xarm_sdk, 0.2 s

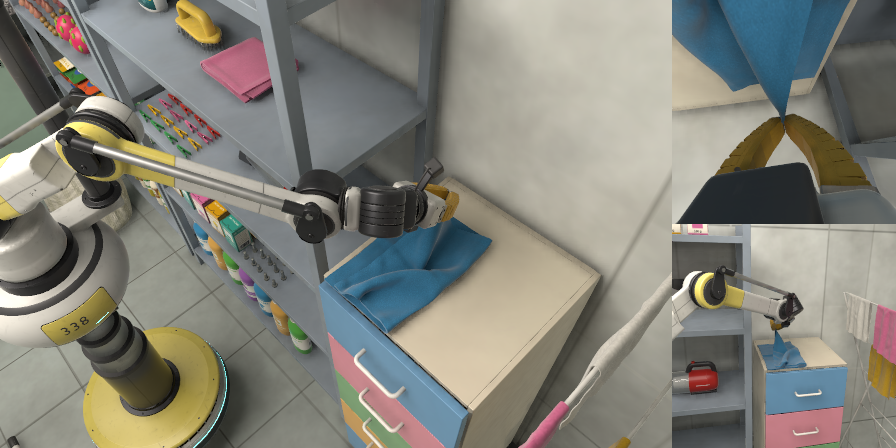R 597 666 1127, -11 79 -60, -99 -14 0, 0. Camera 1016 84 1927, -51 37 -78, 67 74 -8
arm.set_servo_cartesian([596.7, 666.4, 1126.7, -180.0, 53.1, -82.0])
arm.set_gripper_position(1)

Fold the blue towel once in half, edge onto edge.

arm.set_servo_cartesian([585.0, 669.2, 1125.7, -180.7, 53.9, -79.1])
arm.set_gripper_position(4)
